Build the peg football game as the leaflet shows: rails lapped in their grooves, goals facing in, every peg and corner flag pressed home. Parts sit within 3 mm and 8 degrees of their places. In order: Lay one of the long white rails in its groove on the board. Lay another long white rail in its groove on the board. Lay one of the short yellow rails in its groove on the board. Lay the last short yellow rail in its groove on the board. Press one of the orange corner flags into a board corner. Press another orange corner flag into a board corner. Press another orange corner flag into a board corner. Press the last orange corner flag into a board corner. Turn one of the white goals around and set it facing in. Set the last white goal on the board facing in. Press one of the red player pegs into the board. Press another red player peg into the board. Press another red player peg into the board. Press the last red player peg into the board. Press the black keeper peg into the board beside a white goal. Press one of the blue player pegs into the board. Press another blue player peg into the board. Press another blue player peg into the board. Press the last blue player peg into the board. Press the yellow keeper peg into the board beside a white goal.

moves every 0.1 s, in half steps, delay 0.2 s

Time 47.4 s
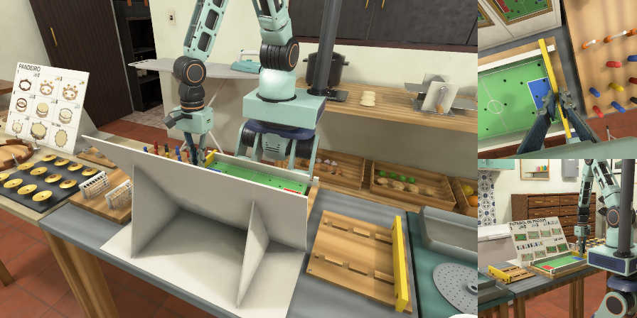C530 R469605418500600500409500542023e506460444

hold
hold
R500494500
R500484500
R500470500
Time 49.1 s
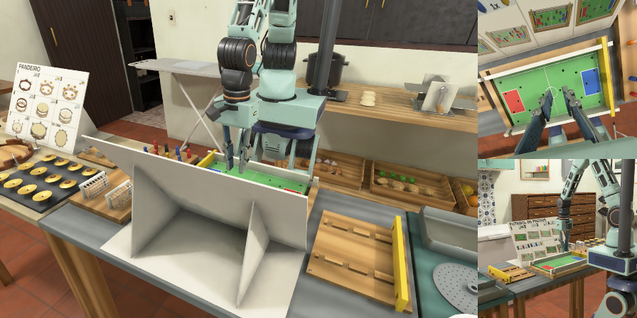C530 R504592395500600501409499542026e528454445

R582498447
R582500447
R586500445
R585500443
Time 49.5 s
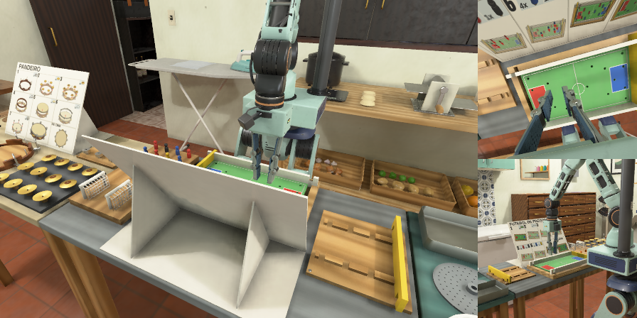C530 R522591384500600501409499542026e536456440

R581498441
R582500438
R582502438
R580504439
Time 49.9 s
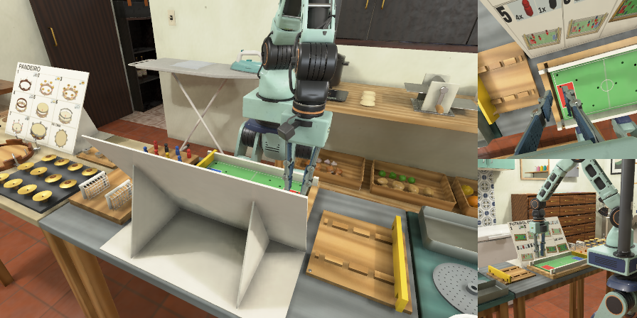C530 R540591371500600501409499542026e544461434

R578502440
R577500438
R579500437
R582500438
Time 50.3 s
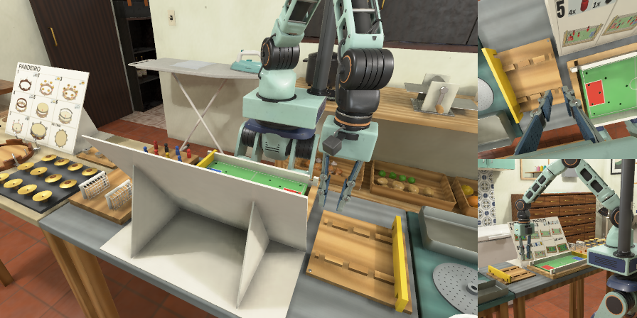C530 R558592358500600501409499542026e552468427

R582502438
R579506437
R573516438
R554532454
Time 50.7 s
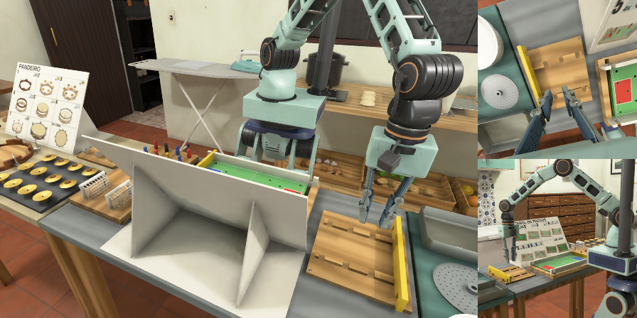C530 R576592345500600501409499542026e560479419

R537544471
R518548487
R507544496
R502532499
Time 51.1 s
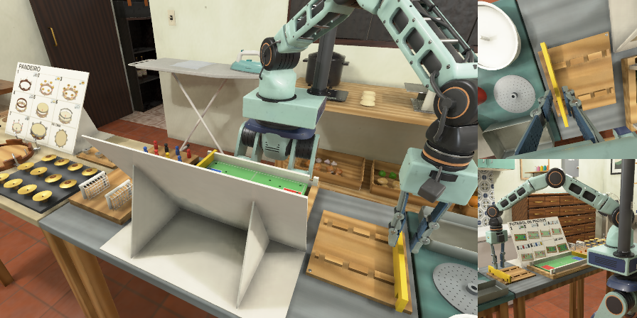C530 R584600338500600501409499542026e565490413

R501520497
hold
hold
hold
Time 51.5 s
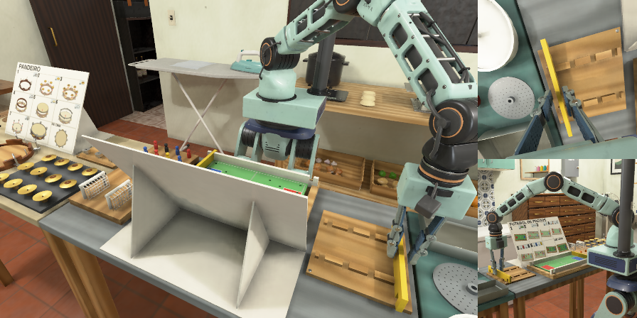C530 R585605337500600500409500542026e565492411

R497500502500500500494
R497500502500500500474
hold
R500500500
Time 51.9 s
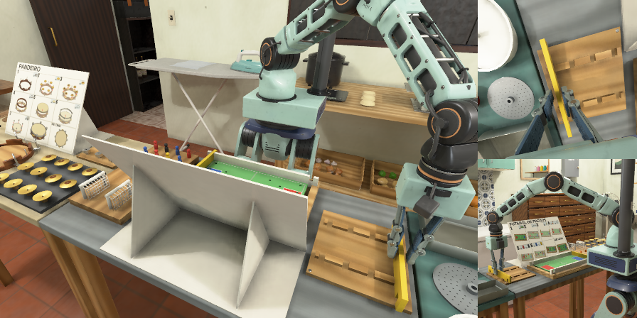C530 R584605338500600500409500542010e565492412

hold
hold
hold
R497492499
R497480499
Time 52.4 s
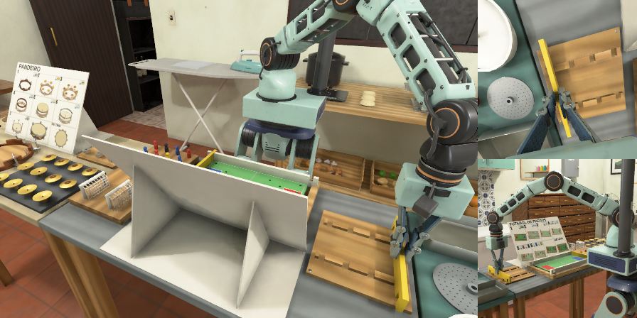C530 R584605338500600500409500542009e565492412

R497462499e503484512
R497446502
R489440516
R478444534
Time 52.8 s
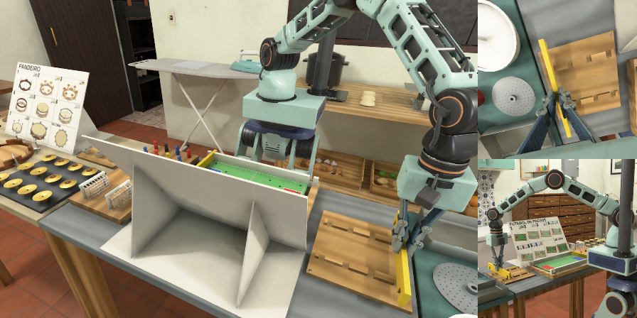C530 R584598338500600500409500542009e565488414

R473464553
R471486566
R471496573
R471496573
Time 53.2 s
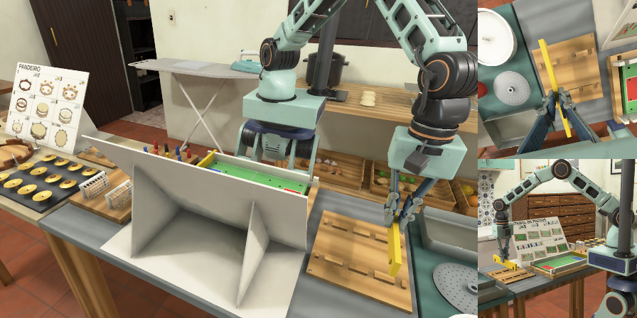C530 R578590348500600499409501542009e561476423

R467498573
R461502572
R457502565
R452500561
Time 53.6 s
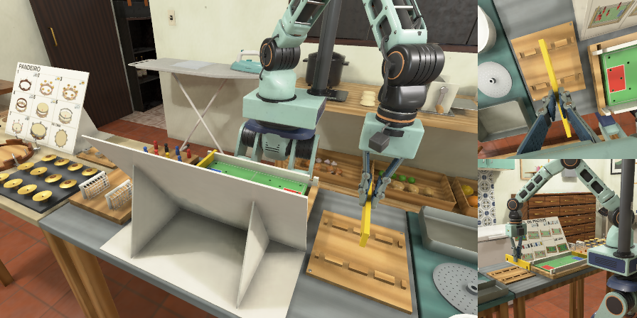C530 R570590364500600499409501542009e557465432

R445502553
R436502545
R430504539
R431504533
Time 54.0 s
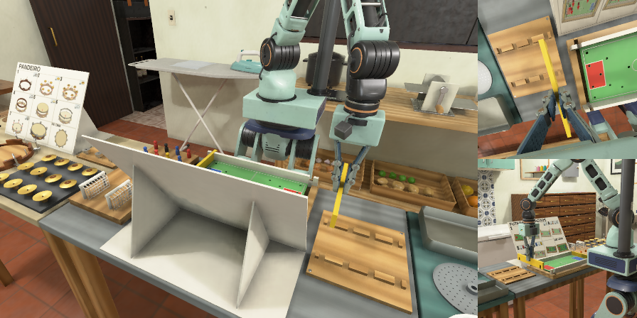C530 R558590375500600500409500542009e551459438

R441508530
R454512525
R476516514
R490516503
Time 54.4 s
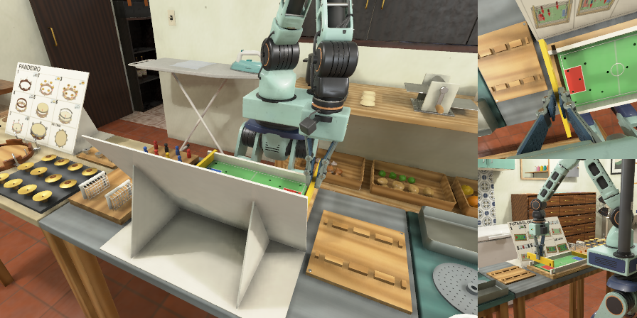C530 R546592382501600500409500542009e545457441

R498512501
hold
hold
hold
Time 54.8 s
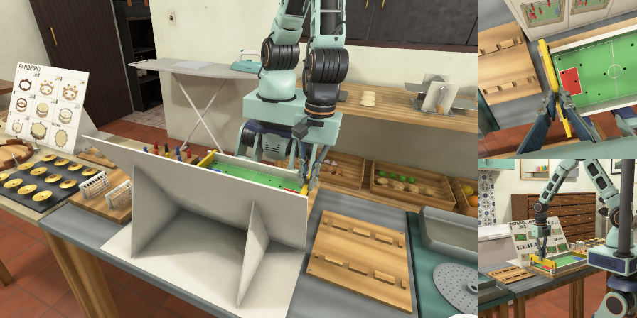C530 R544594382500600500409500542009e545458439

hold
R498502501
R498506501
R497508502
R497506502
R498506501
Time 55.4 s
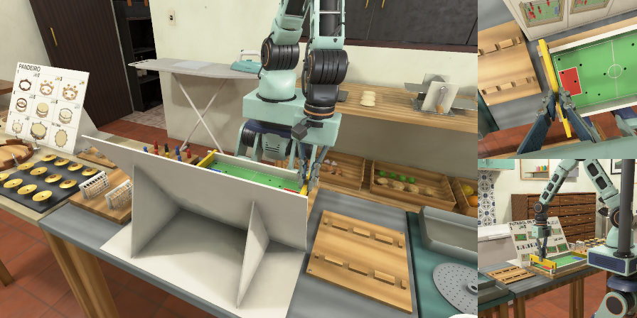C530 R544596383500600500409500542009e545458439

R500506500
R498508501
R498508501
R500506500
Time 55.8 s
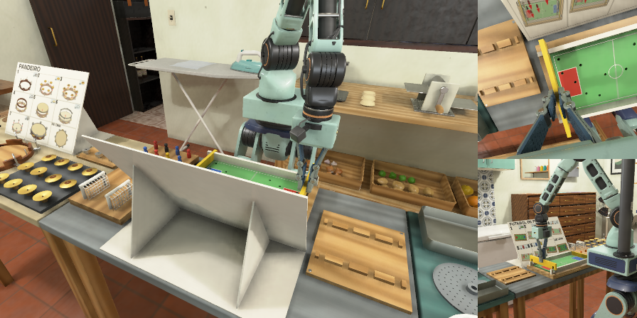C530 R544597383500600500409500542009e545459438

R500506500
R500508500
R500506500
hold
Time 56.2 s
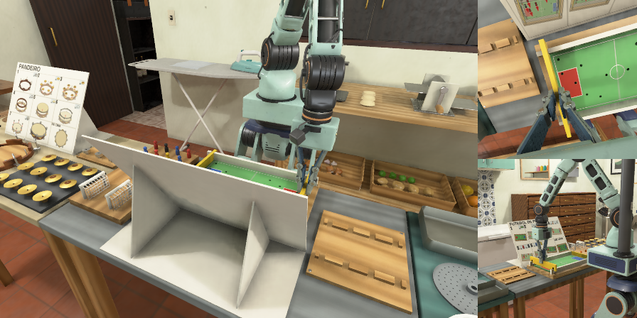C530 R544598383500600500409500542009e545459437

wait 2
R500500500
R502502499
R502504499
R502504499
R500504500
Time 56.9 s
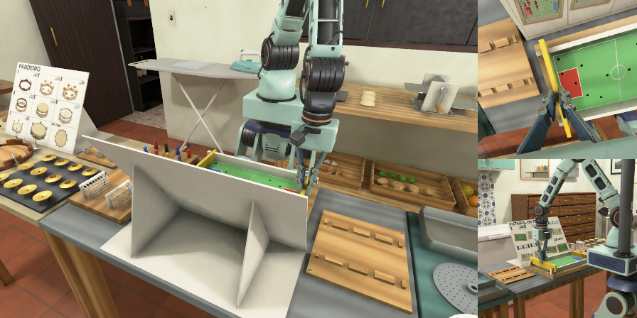C530 R544599383500600500409500542009e545460436

hold
R500504500
R500504500
R500504500
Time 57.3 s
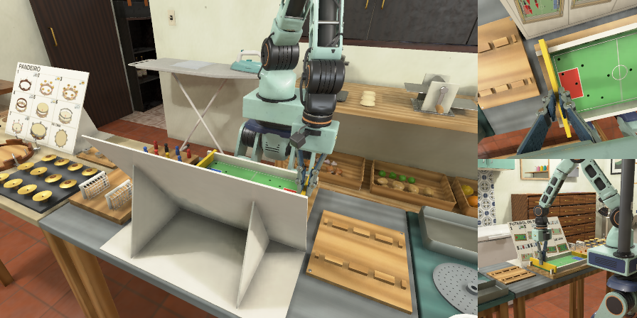C530 R544600383500600500409500542009e545460435

R500504500
hold
R502504499
hold
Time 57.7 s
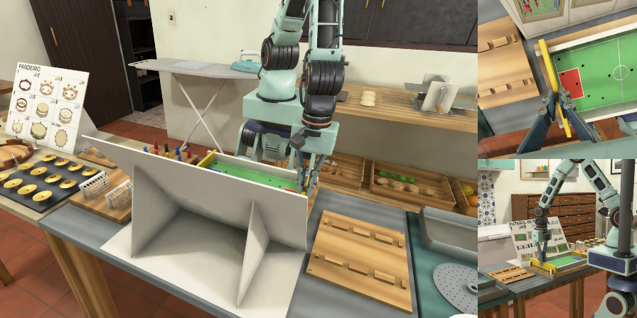C530 R544601382500600500409500542009e545461435

R500502500
R498504501
hold
R500504500
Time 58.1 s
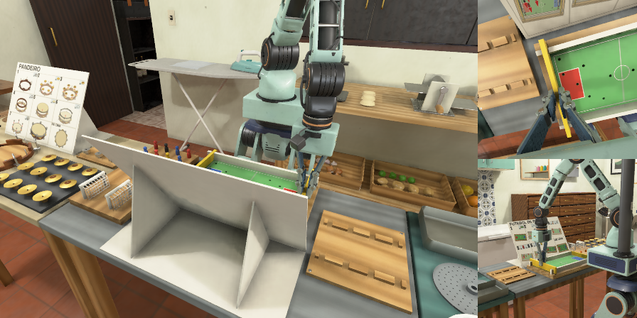C530 R544601382500600500409500542009e546461434

R500504500
R500504500
R500504500
R498504501
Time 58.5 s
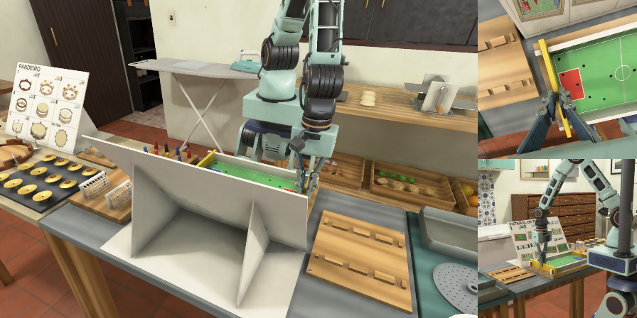C530 R544602383500600500409500542009e546461434

hold
R499502503
R501504502
R501504502
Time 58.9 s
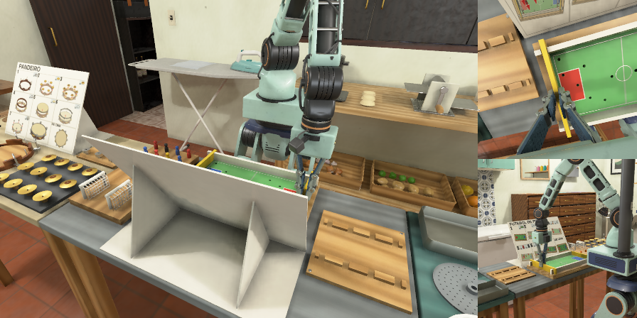C530 R544603383500600500409500542009e545462433

R501504502
R501504502
R503504501
hold
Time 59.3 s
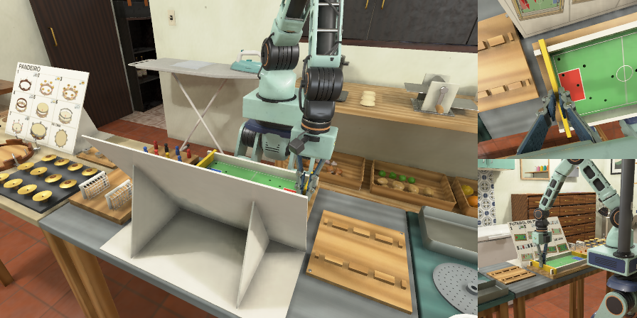C530 R544604383500600500409500542009e546462433

R501504502
R500504500
R500504500
R500506500
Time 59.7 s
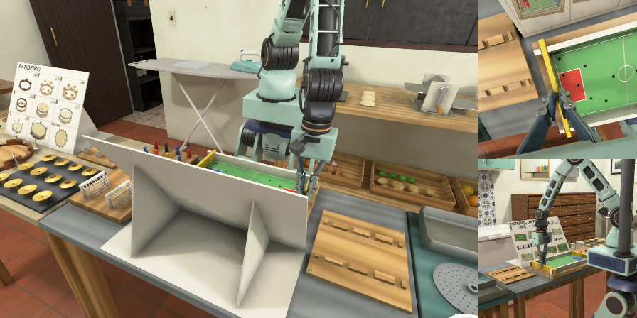C530 R544604383500600500409500542009e546462433

hold
R500500500
hold
hold
hold
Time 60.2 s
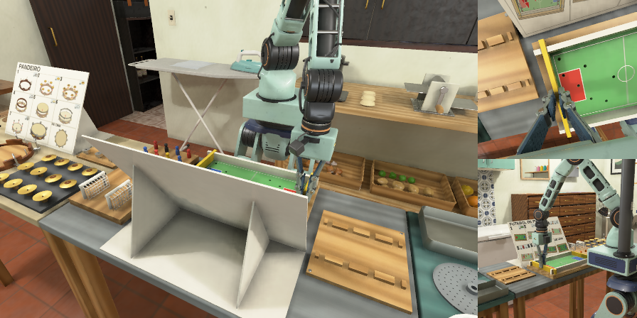C530 R544604383500600500409500542009e546462433

hold
hold
hold
R500500500500500500517
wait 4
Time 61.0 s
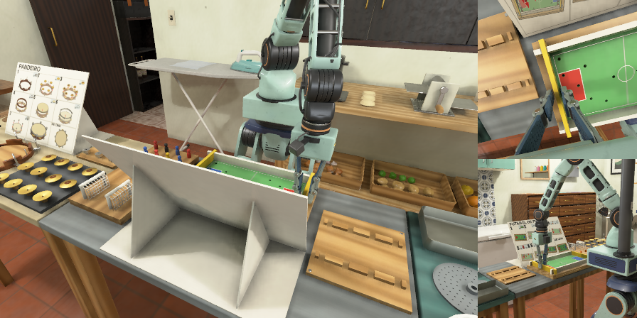C530 R544604383500600500409500542026e546462433

hold
R500494500
R500486500
R501474502
R498462501
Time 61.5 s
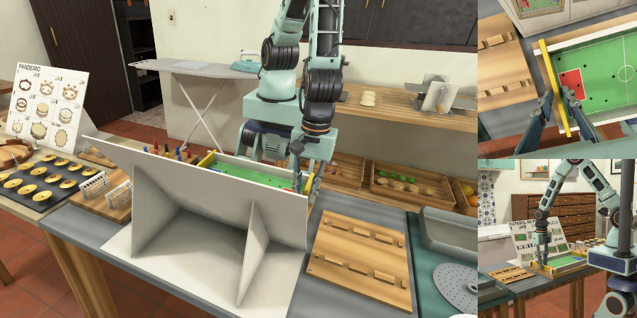C530 R544604383500600500409500542026e546462433

R484452505500506500500
R466452509502516499500
R444464515502526499500
R430478518500532500500
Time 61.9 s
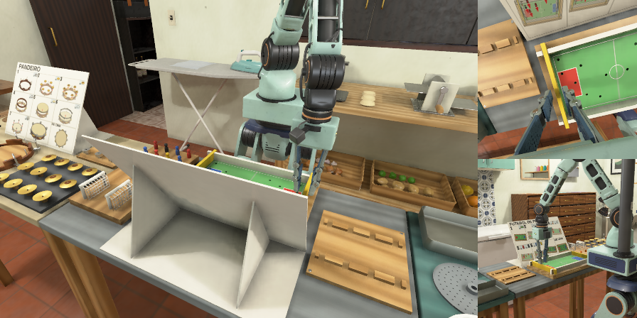C530 R542595383500600500411500545026e544457440

R423488520501534502500
R423490520501534502503
R424492521500534500500
R426492520500534500496
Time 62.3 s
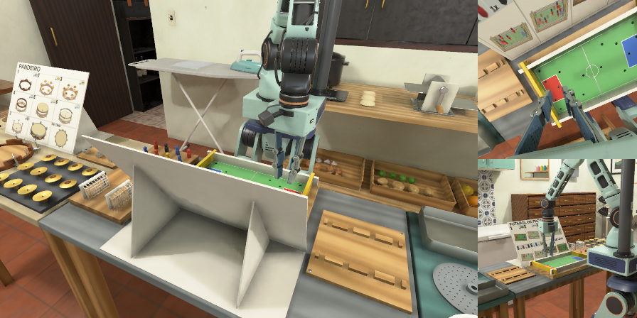C530 R526590387500600500424500565026e539455444

R426492516501534502500
R426494513501534502494
R425494514500534500500
R422494518500534500500
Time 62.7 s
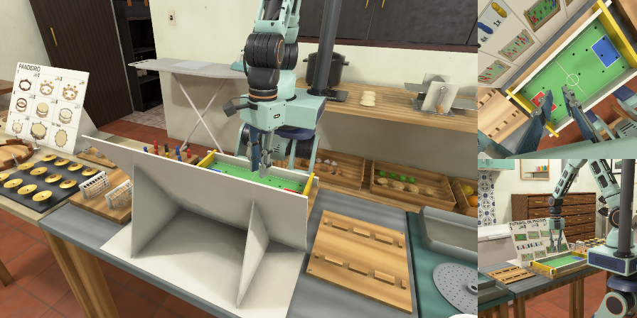C530 R510588391500600500443500582023e534454445

R419494520501534502500
R418494518501534502497
R420496517501534502500
R423500520500534500500
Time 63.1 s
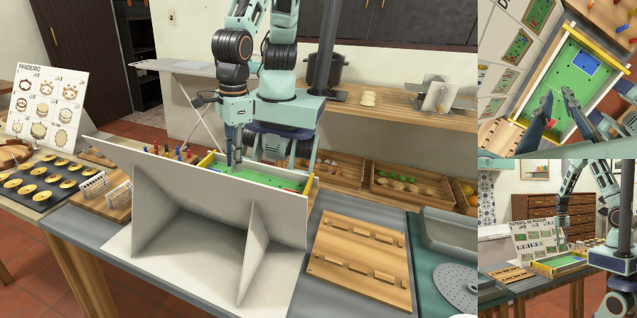C530 R493587394500600500466500594020e528455444

R424502521500534500500
R424504524501534502500
R422502521501534502500
R421502519500534500500
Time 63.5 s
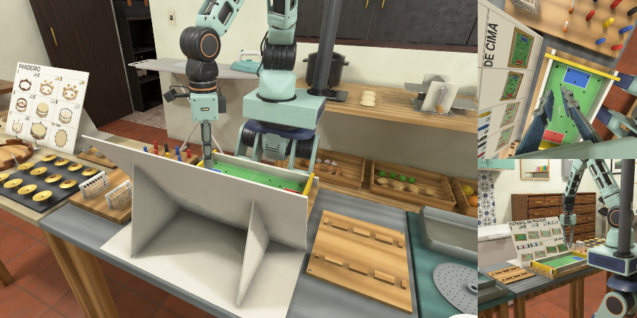C530 R476587399501600501492499600020e522457441

R420504522500534500500
R421508523501534502500
R422506521499534503500e468524477
R425508519499532503500
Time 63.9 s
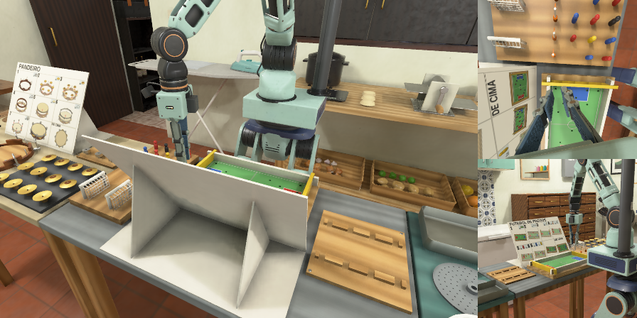C530 R458588403501600501518499598020e514462436

R437526516501528502500
R455546510500520500500
R474550504498510501500
R491542501
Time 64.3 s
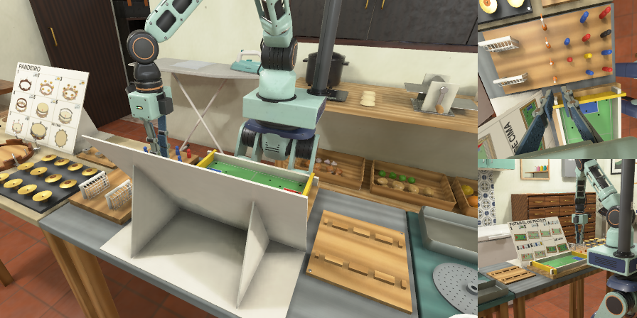C530 R444592406501600501539499592020e506469431

R502528499
R503520501
hold
R500502500
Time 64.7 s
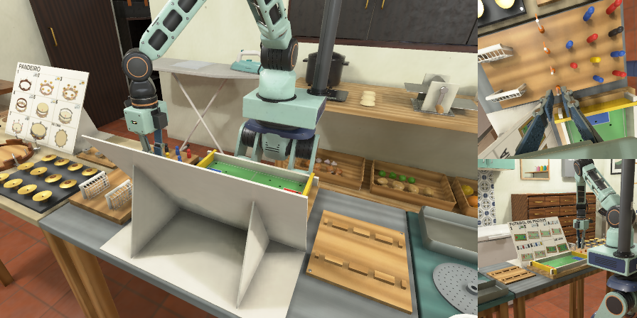C530 R442600407501600501541499591020e503472429

hold
hold
R499498503500502500495
R499496505500502500480
hold
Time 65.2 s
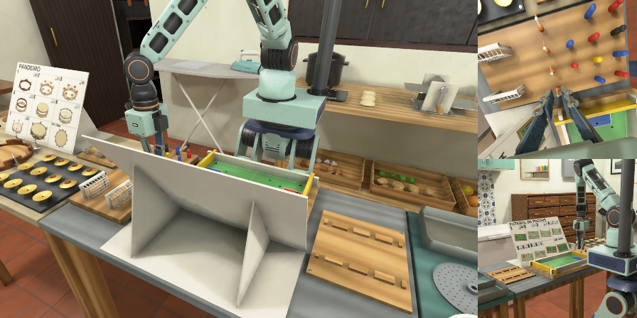C530 R442601407500600500542500591020e503472429

hold
hold
hold
hold
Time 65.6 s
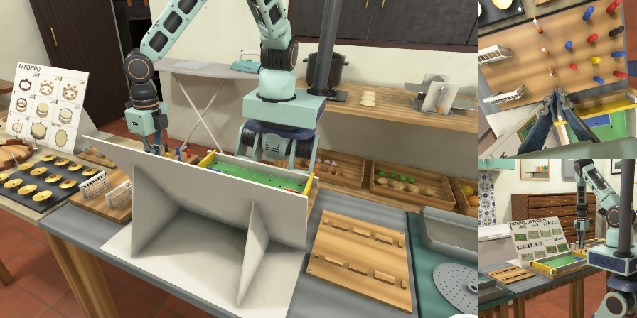C530 R441600407500600500542500591004e503472429

R500492500
R498480501
R498466501
R503454498
R520444491
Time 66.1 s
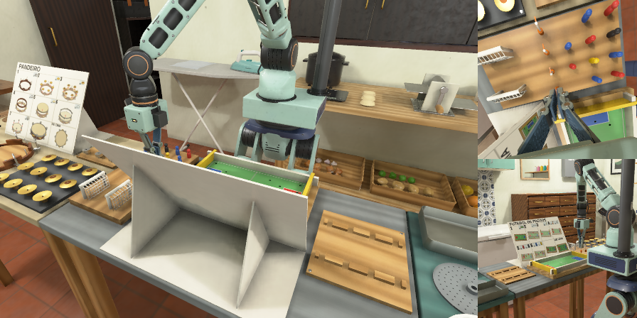C530 R441596408500600500542500591004e504470431

R540442481
R560460472
R575486462
R582502458
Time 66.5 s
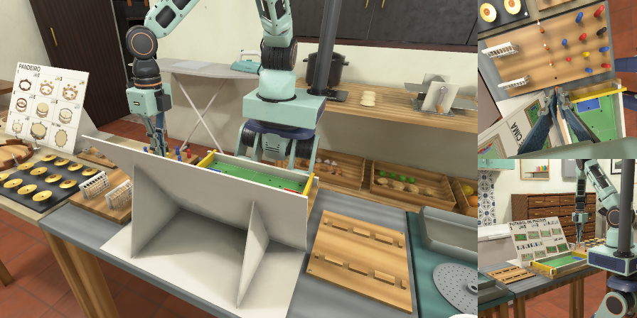C530 R449585404500600500542500591004e513463435

R585504459
R586500461
R587498463
R587500463
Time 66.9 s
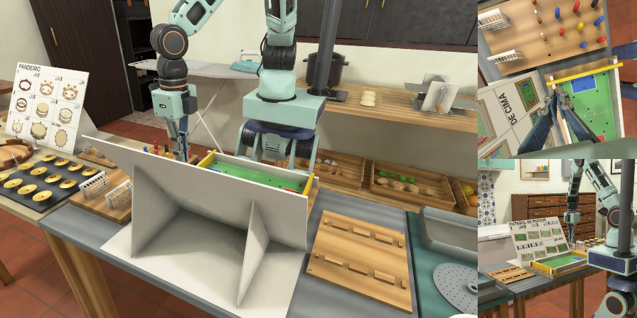C530 R468586396500600500542500591004e523461435

R587502463
R589500462
R591498465
R592500462e547500500
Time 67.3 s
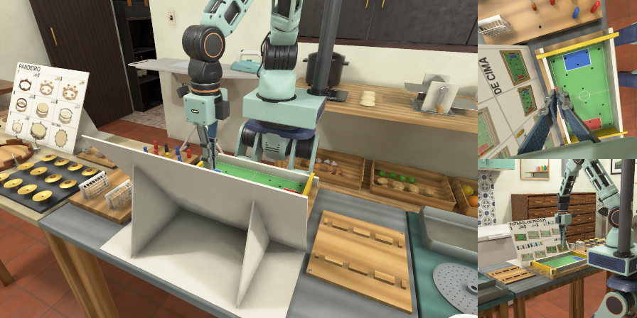C530 R487585387500600500542500591004e533459436

R591500461
R586500461
R583496463
R585496464
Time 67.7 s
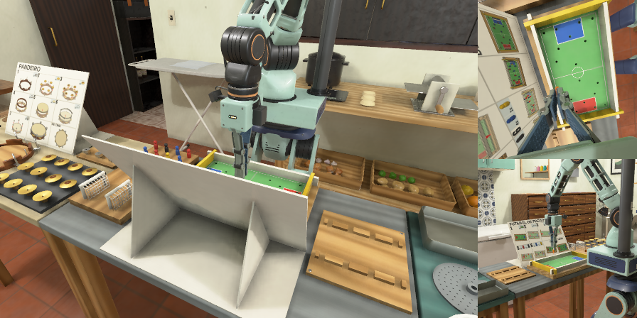C530 R507585379500600501542500591004e543459436

R589498462
R583508463
R572518465
R543534479
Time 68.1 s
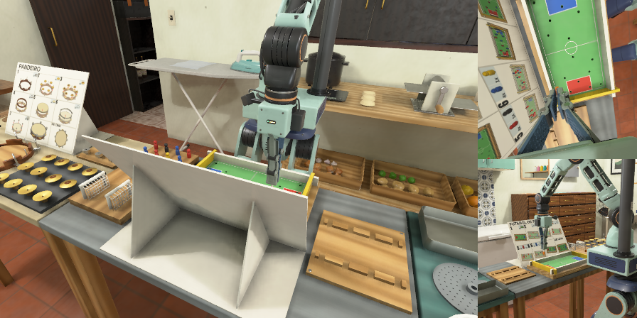C530 R525585372500600501542500591004e551461435

R518544492
R502538499
R498524501
hold
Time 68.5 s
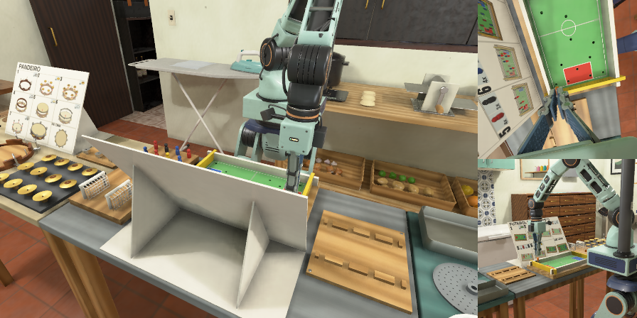C530 R531593369500600501542499591003e554465431

R498502501
hold
hold
R497504499
R496506498
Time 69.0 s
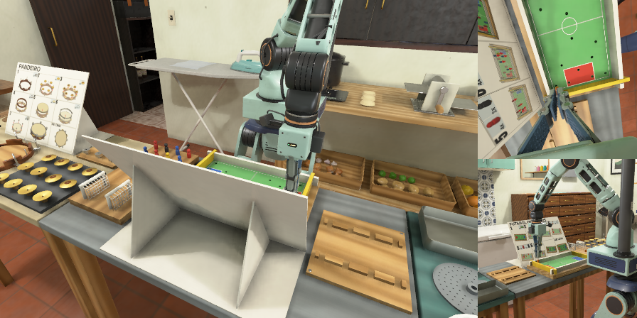C530 R531595369500600500542500591004e554466430

R496508498
R497506499
R497506499
R500508500
